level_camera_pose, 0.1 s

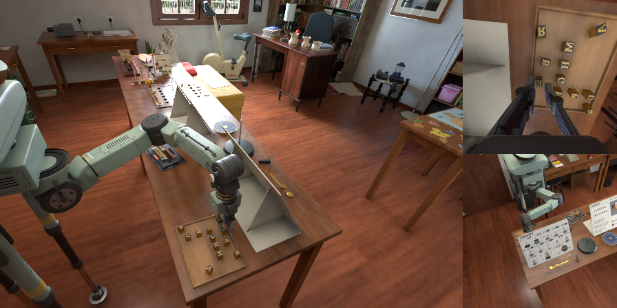R 17 683 509, 0 100 0, -86 0 -50, 17. Base. Camera 746, 4 60 80, 100 -6 0
R504671377500600500414500450017 B500500500

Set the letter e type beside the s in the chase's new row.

R504673377500600500414500450017
